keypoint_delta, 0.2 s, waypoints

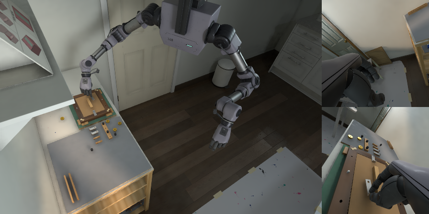R -439 1072 1070, 1 100 -6, 12 -6 -99, 0, tips 14 40 124, 21 52 125, 5 43 71, -11 40 64, -27 38 57. L 368 940 605, -1 100 0, 47 1 88, 34, tips 15 -23 124, 23 -71 125, 5 -71 125, -11 -40 66, -27 -38 60. Base. Camera 1142, 6 73 68, 100 -8 0

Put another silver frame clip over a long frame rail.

R500480500500500500500500500t502510497i499489495m500500497r500500497l500500498 L500500500501500504497500496t500500500i500500500m500500499r500500500l500500499 B500500500
